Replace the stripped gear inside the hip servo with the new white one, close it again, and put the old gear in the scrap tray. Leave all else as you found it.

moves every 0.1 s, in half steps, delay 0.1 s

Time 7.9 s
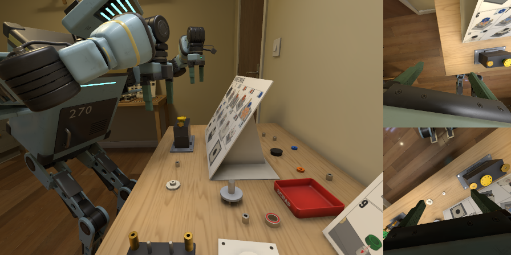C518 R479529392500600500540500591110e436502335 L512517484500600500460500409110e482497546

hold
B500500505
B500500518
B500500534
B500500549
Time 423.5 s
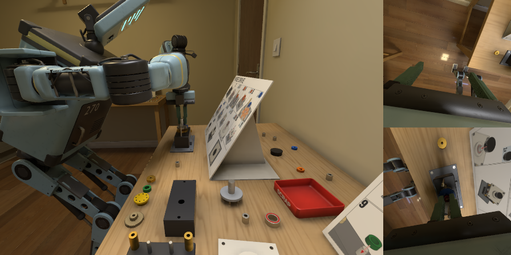C518 R493555429500600500600500494013e469507356 L489517530500600500494500400110e439495579

hold
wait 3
R500500500500500500515
hold
hold
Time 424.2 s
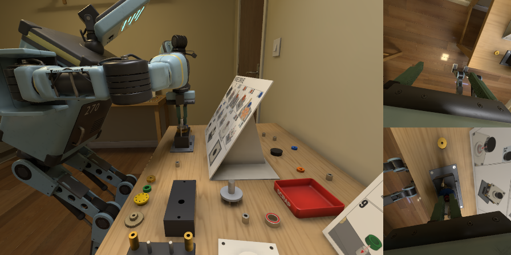C518 R493555429500600500600500494020e469507356 L490517530500600500494500400110e439495579

hold
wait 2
R500490498500500500540
R498480498500500500540
R498470500500500500530
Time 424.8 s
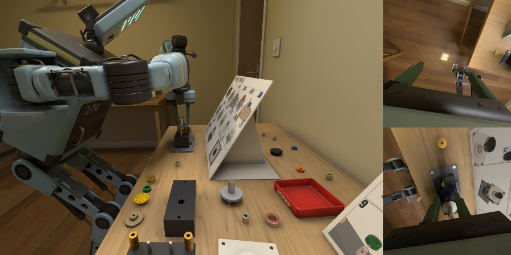C518 R493554429500600500600500494042e469506356 L490517530500600500494500400110e439495579

R500464500
R502458498
R500458490
R501468473
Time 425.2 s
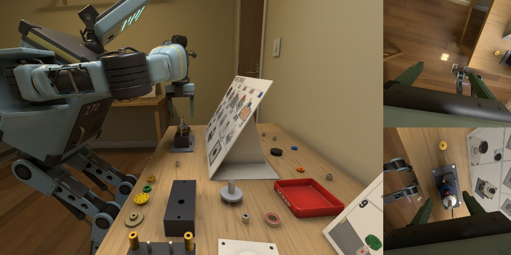C518 R493546428500600500600500494072e469502356 L490517530500600500494500400110e439495579

R500482455
R497494442
R496498436
R497500431
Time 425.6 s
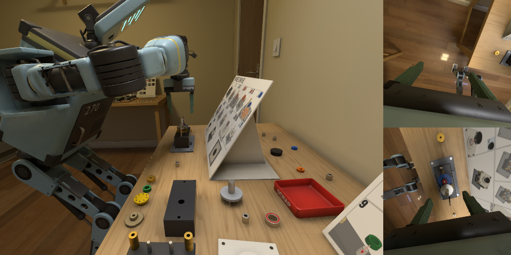C518 R493542420500600500600500494072e466501348 L490517530500600500494500400110e439495579

R501500429
R500500425
R500500423
R499502421
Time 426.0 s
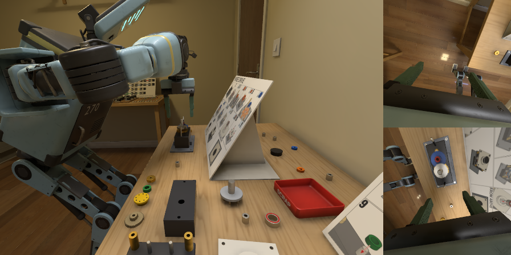C518 R493542404500600501600500494072e459502336 L490517530500600500494500400110e439495579

R501502418e455498445
R500504416
R500506414
R500508414
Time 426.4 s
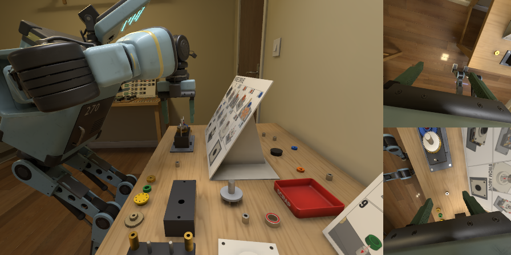C518 R493542386500600501600500494072e449502324 L490517530500600500494500400110e439495579

R502510414
R504510416
R504508416
R504508416
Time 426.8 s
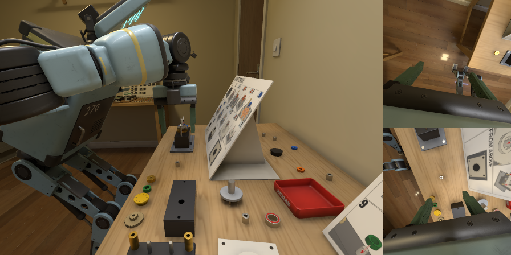C518 R494544368500600501600500494072e439504315 L490517530500600500494500400110e439495579

R504510414e459498475
R504512416
R503512422
R502512426
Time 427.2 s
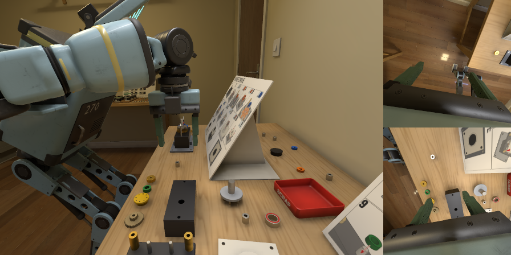C518 R495547347500600501600500494072e428505308 L489517530500600500494500400110e439495579

R505512430
R504522436
R504534446
R503546465
